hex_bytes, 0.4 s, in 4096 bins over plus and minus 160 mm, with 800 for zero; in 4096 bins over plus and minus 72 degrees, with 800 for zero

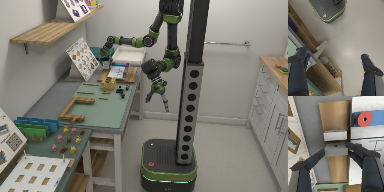R -316 873 2284, 3 100 -1, 100 -3 -4, 48, tips 0 -33 144, 12 32 146, -12 34 146. L 101 781 1405, 1 100 6, 75 4 -66, 126, tips 0 75 145, 12 -74 147, -12 -74 147. Base. Camera 949, 1 46 89, 100 -3 0

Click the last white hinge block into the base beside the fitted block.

80180088B800800800BB1800800800800800800800800800800800800800800800000800800800800800800800800800800800800
